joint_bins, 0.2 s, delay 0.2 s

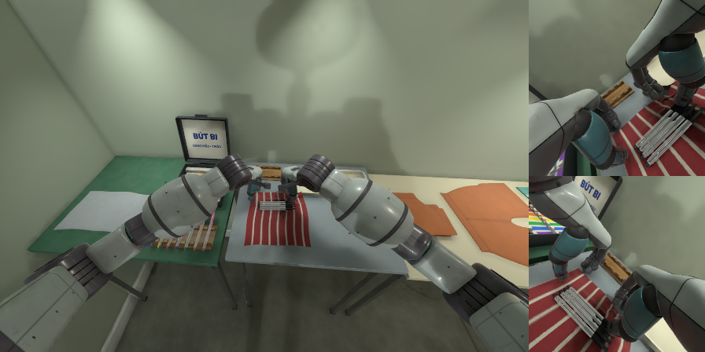R joints 61 33 -52 109 28 -75 38, 706 -53 35, 1 0 -100, 95 30 1, 29, tips 21 33 154, 30 83 155, 6 83 155. L joints 58 34 -49 109 23 -78 45, 710 85 26, 0 0 -100, -99 14 0, 43, tips 21 -26 154, 30 -90 155, 6 -90 155. Torso joints 478. Base. Camera 198 6 643, 70 5 -71, 7 -100 0

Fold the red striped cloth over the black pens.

128 128 128 128 128 128 128 64 128 128 128 128 128 128 128 128 128 128 128 128 127 127 129 128 94 128 128 128 128 128 128 128 128 128 128 128 128 128
